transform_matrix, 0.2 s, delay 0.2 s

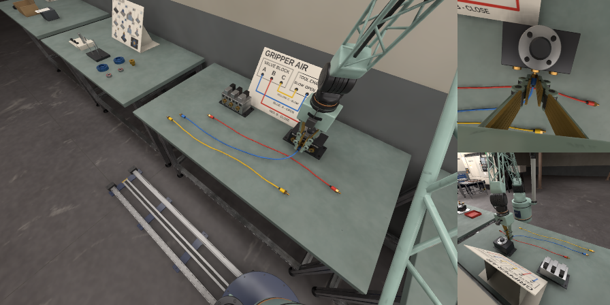R 634 334 66, -1 0 -100, 0 -100 0, 14. Base. Camera 35 257 730, 44 37 -82, 65 -76 0
matrix: 1.000 0.005 -0.008 0.634 0.005 -1.000 0.001 0.334 -0.008 -0.001 -1.000 0.066; gripper: 0.014
base: 0.000 0.000 0.000

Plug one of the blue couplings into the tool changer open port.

matrix: 1.000 0.005 0.003 0.646 0.005 -1.000 0.003 0.334 0.003 -0.003 -1.000 0.066; gripper: 0.000
base: 0.000 0.000 0.001
